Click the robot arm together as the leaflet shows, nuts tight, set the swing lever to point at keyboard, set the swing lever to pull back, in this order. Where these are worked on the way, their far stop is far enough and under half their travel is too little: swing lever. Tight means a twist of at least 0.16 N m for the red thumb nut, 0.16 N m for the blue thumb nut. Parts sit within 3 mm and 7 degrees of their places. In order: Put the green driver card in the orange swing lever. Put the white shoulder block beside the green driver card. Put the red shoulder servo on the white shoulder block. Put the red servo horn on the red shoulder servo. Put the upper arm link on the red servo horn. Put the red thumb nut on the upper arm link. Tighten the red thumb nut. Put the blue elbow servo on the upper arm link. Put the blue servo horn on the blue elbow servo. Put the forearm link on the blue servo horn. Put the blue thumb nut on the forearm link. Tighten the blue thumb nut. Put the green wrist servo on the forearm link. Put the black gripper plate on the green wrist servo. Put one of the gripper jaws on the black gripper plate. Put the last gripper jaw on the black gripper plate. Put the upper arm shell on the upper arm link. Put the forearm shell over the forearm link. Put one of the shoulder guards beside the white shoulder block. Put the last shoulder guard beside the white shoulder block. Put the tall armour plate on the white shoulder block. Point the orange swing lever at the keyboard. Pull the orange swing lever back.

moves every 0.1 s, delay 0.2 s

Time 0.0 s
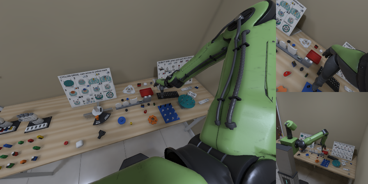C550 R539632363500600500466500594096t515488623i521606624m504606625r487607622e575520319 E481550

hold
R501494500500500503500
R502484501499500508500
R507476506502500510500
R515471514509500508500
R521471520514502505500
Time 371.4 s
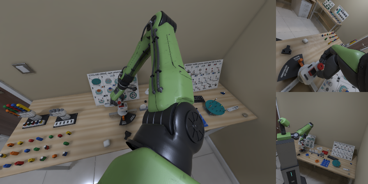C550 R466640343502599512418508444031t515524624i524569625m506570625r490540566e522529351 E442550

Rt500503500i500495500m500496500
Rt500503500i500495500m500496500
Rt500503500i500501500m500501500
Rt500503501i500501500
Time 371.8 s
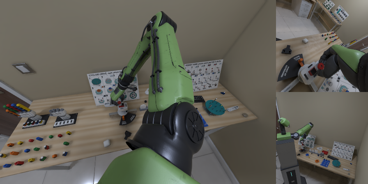C550 R466641343502599512418508444022t515528624i524564626m506565625r490540566e522529351 E442550

R501500500t500505499i499495499m500496499
Rt502520493i498487496m499488496r500501498
Rt504531486i497481493m499483493r500500497
Rt504531486i497481493m499483493r500500497
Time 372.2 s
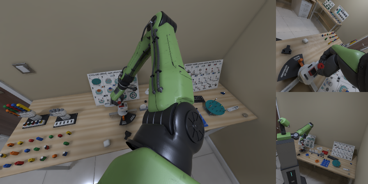C550 R466641343502599512418508444018t515531624i524564626m506564625r490540566e522529351 E442550

Rt504531485r500500497
R500499500500500500500t504532485m500484492r500500497
Ri497481493r500500497
Rt504532484i497481492r500501497
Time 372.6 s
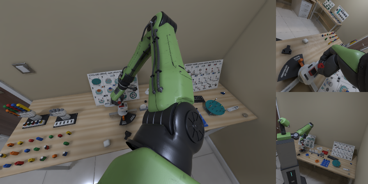C550 R466641343502599512418508444015t515532624i524562625m505563625r490540561e523530351 E442550

Rt504533484i497480492m500483492r500501497
hold
hold
R500500499500501500500r500501499
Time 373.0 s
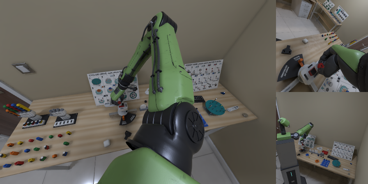C550 R466641343501599511418508444015t515532624i525562625m507563625r490541558e523530351 E442550

R501500499499505500500
R500500499498509500500
R500500500497512500500r500501499
R500500500497513500500
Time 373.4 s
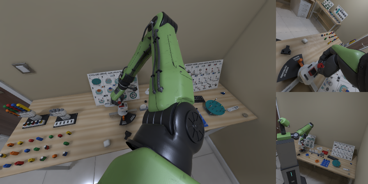C550 R467641343502599510415507448015t515532624i526561625m507563625r490542556e525530351 E442550

R500500500497513500500
R500500500497513500500
R500500501497513501500t508533484i495483493m498481491
R500500501497512501500
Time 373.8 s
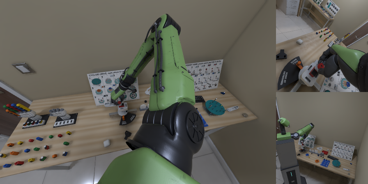C550 R466641343503600505407505464015t512532623i526560625m508564625r490543556e528532351 E442550

Rt511534484
R500500501499503500500
Rt513533484m496480490
hold
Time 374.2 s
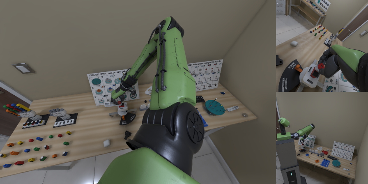C550 R466641343502600501403502476015t510532623i525560625m509564625r490543556e530533351 E442550

Rt514534484
hold
Rt515534483
R499500501501504499500
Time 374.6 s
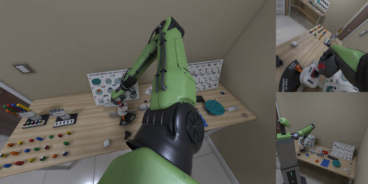C550 R466641343502600501403502476014t510533623i524560625m505564625r490543556e531533351 E442550

R498501501501508499500
R498501501499509499500i496481492
R499500501498509500500
R499500501498506501500t515534483m500483492
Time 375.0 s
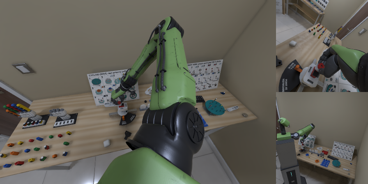C550 R466641343503600501402503482014t511532623i525560625m505562624r490543556e530533351 E442550

hold
R499500500500501500500i493481491
hold
hold
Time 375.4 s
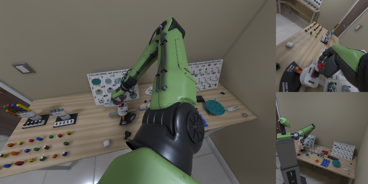C550 R466641344502600499401502488013t512533623i527560625m504561624r490543556e531534351 E442550

Rt516534483m502485493
hold
R499500501499505500500
R500500499497508500500
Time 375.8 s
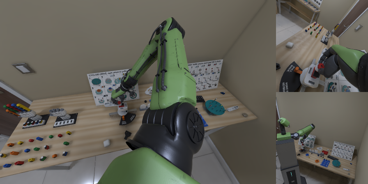C550 R466641344503600499401502488015t514532623i523562625m504560624r490543556e531534351 E442550

R500500498496510501500t511535483m499488494
R500500499496510502500
R500500499498507501500
R500500500t506535483m501488494
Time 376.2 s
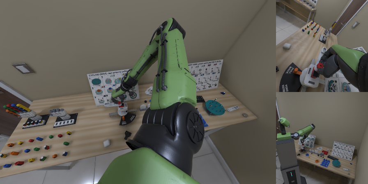C550 R466641344502600495400501498015t517531624i521562625m505559624r490543556e534535351 E442550

R500500500500501500500
Rt504535483
hold
hold
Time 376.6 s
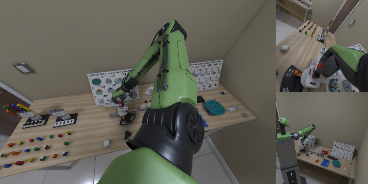C550 R466641344501600494400501502015t520531624i521562625m506560624r490543556e535535351 E442550

R500500499502496499500
R500500498503491499500t503535484
R500500498504489499500
R500500498503489499500
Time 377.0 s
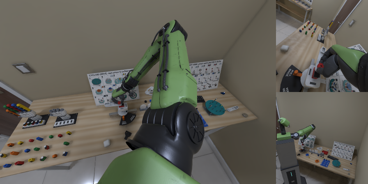C550 R466641344501600496400501498015t520531624i521562625m506560624r490543556e533535351 E442550

R500500498502493499500t501534484
Rt499526490i500483494m500490496
Rt499509498i500494499m500497499
Rt499499500i499501500m500501500
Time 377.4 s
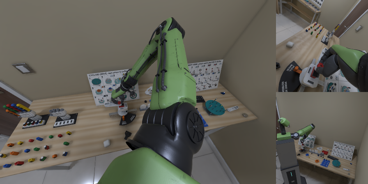C550 R466641344503600500401503486015t521532624i521563625m506559624r490543556e531533351 E442550

Rt500498500i499502500m500502500
Rt500497500i499503500m500503500
Rt500497500i499504500m500504500
Rt497494500i501506500m500508501r500498504
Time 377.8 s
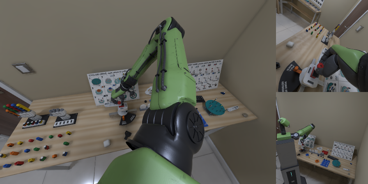C550 R466641344503600500401503486020t521529624i521565626m506561624r490543556e531533351 E442550

Rt496496500i502503500m501508501r500499505
Rt496498500i503501500m501505501r500499505
Rt497500500m500501500r500499506
Rt498500500r500499505
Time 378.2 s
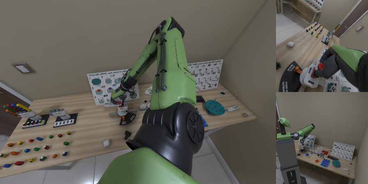C550 R466641343503600500401503486031t518524624i522570626m506570625r490542560e531533351 E442550

Rm500499500
Rr500500502
hold
hold
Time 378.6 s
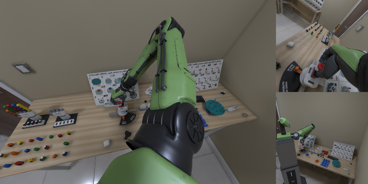C550 R466641343503600500401503486031t516524624i524570626m506570625r490540566e531533351 E442550

hold
R499496501493500500500
R499491502487499499500
R499486503484499499500
R500483504484499498500
R501480507485497498500
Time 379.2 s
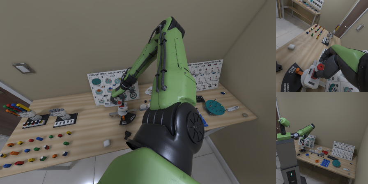C550 R466639343504599488401502485031t515524624i524570626m506570625r490540566e530532351 E442550

R502477510489493499500
R503477515494488500500
R504478518498485501500
R505479520501484502500
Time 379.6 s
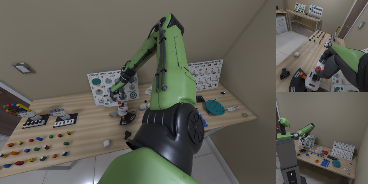C550 R466630346507595470403500478031t515524624i524570626m506570625r490540566e528530350 E442550

R505479519502484503500
R505478519502484504500
R505478517502485503500
R503486511501490502500
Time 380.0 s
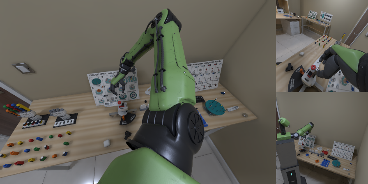C550 R468622355510596473410497456031t515524624i524570626m506570625r490540566e525527350 E442550

hold
hold
hold
hold
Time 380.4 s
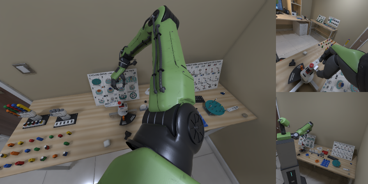C550 R470617359511596476416495446031t515524624i524570626m506570625r490540566e523526350 E442550

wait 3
R500501499
R500502499e500504500
R500503500e500504500
hold
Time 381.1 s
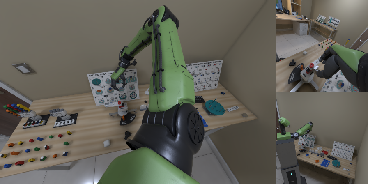C550 R470617358511596476416495446031t515524624i524570626m506570625r490540566e523526350 E442550

hold
hold
hold
B500500504
B500500512
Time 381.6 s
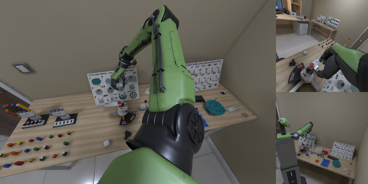C550 R470617359511596476416495446031t515524624i524570626m506570625r490540566e523526350 E442550

B500500524
R498500499 B500500536
B500500546
R498499499 B500500555
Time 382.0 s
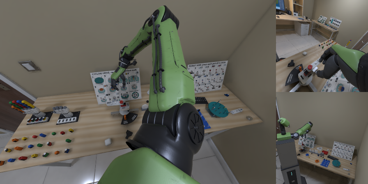C550 R469617358510596476416495446031t515524624i524570626m506570625r490540566e523526350 E442550

B500500563
B500500570
R499500499 B500500576
B500500580
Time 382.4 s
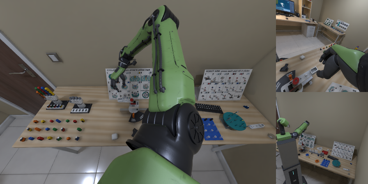C550 R469617358511596476416495446031t515524624i524570626m506570625r490540566e523525350 E442550

B500500582
B500500583
B500500583
B500500581
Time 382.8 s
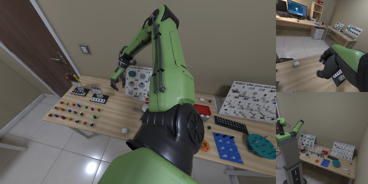C550 R469617358511596476416496446031t515524624i524570626m506570625r490540566e523525349 E442550

B500500578
B500500573
B500500565
B500500557
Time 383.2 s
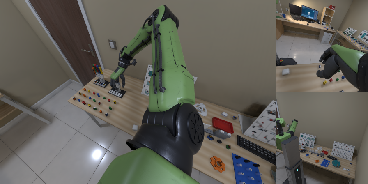C550 R469617358511596476416496446031t515524624i524570626m506570625r490540566e523525350 E442550

B500500549
R501500500 B500500540
B500500529
B500500517
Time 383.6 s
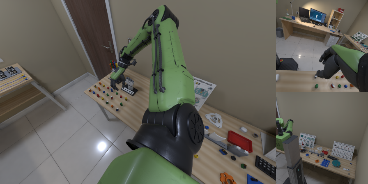C550 R469617358511596476416496446031t515524624i524570626m506570625r490540566e523525350 E442550

R502500501
B496500499
R501500500 B489500495
B481500491
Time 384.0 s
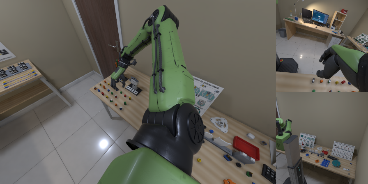C550 R470617358511596475416496446031t515524624i524570626m506570625r490540566e523526350 E442550

B473500488
B466501485
B460501482
B454501480
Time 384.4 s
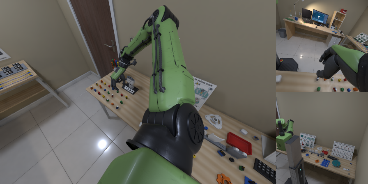C550 R470617358511596475416496446031t515524624i524570626m506570625r490540566e523526349 E442550

B447501479
R501499499 B442501476
B437502473
B434502471
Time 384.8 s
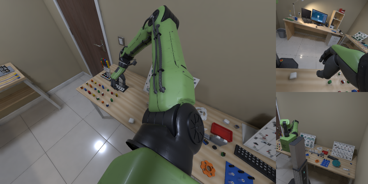C550 R470617358511596475416495446031t515524624i524570626m506570625r490540566e523526349 E442550

B430502470
B428502470
B426502469
B425502469
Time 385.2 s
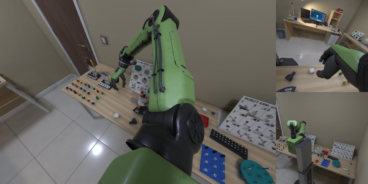C550 R470617358511596475416495446031t515524624i524570626m506570625r490540566e523526349 E442550

B425502468
B425502467
B427502468
B428502469
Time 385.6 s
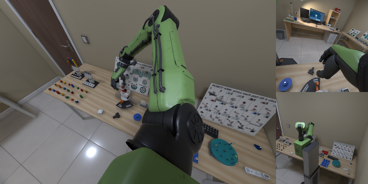C550 R469617358510596475416495446031t515524624i524570626m506570625r490540566e523526350 E442550

B431502470
B435502472
B440502475
B445502477
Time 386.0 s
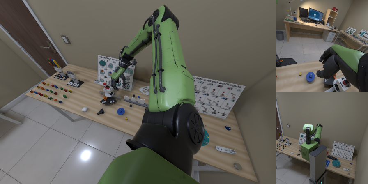C550 R469617359510596475416495446031t515524624i524570626m506570625r490540566e522526350 E442550

B451501480
B457501483
R498500500 B463501485
B470501487
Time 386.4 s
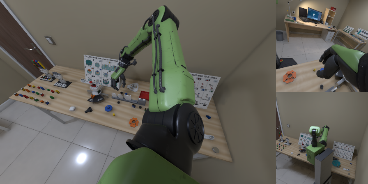C550 R469617359510596476416495446031t515524624i524570626m506570625r490540566e522526350 E442550

B477501491
B485501495
B492500497
hold
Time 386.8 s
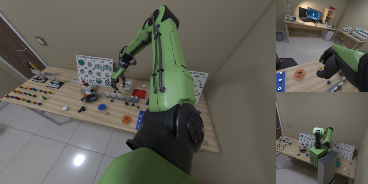C550 R469617359510596476416495446031t515524624i524570626m506570625r490540566e522526350 E442550

hold
hold
hold
hold
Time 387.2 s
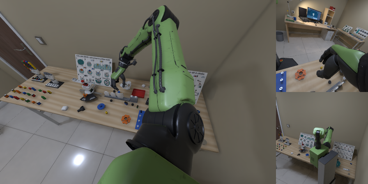C550 R470617358511596475416495446031t515524624i524570626m506570625r490540566e523526350 E442550

hold
hold
hold
R500502500
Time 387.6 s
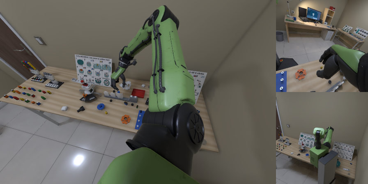C550 R469617358511596476416495446031t515524624i524570626m506570625r490540566e523526350 E442550

R500506500e500506500
R500512499e500512500
R499517500e500518500
R499522500e500521500
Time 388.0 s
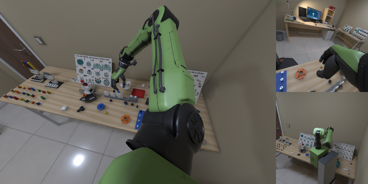C550 R470617358511596476416496446031t515524624i524570626m506570625r490540566e523526350 E442550

R500526500e500524500
R500528500e500525501
R500527500e500524500
R499525500e500523500
